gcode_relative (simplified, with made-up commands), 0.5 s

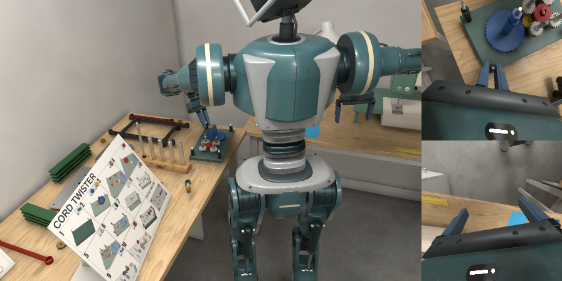R 273 -332 149, 0 0 -100, 0 100 0, 110. L 493 251 45, -38 -27 -88, -58 82 0, 13. Base. Camera -903 210 869, 84 2 -55, -3 -100 -7

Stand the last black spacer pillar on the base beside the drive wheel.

T2 G91 G1 X-0.2 Y0.0 Z-4.5 A0.0 B0.0 C0.0 S23.7
